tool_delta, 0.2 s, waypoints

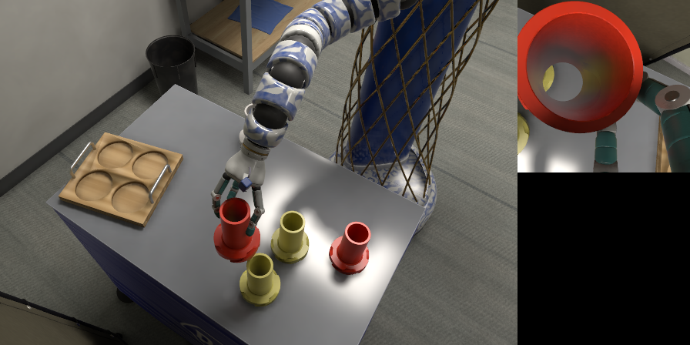R -75 814 457, -40 76 -51, -79 0 61, 47, tips 0 -66 149, 10 9 147, -11 9 147. Camera 1115, -1 82 57, 100 1 0

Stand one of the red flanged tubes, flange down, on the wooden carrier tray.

R502567501493500508485t500514501i493490494m507490495
